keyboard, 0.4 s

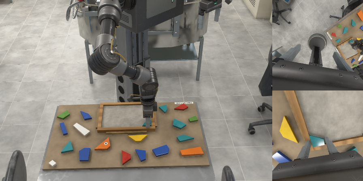R 30 1127 1210, 0 100 0, -1 0 100, 49. L 336 735 1486, 0 100 0, -75 0 -66, 110. Base. Camera 1172, -1 61 79, 100 2 0

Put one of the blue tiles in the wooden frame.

R> a2 r15 s9
